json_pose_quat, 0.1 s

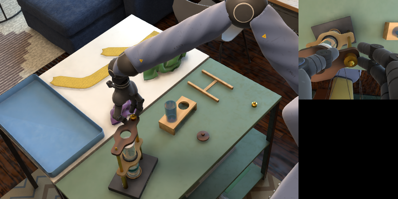R 768 196 335, 1 0 -100, 24 -97 0, 34, tips 0 -30 177, 15 26 178, -15 28 178. Camera -234 613 1576, 60 -31 -73, -56 -82 -11
{"arm": {"position": [0.768, 0.196, 0.335], "rotation": [0.001, 0.993, 0.121, 0.003], "gripper": 0.034, "thumb": [0.000, -0.030, 0.177], "index": [0.015, 0.026, 0.178], "middle": [-0.015, 0.028, 0.178]}}

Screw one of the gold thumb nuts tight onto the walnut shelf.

{"arm": {"position": [0.763, 0.195, 0.334], "rotation": [0.000, 0.937, 0.350, 0.002], "gripper": 0.031, "thumb": [0.000, -0.027, 0.177], "middle": [-0.015, 0.027, 0.178]}}
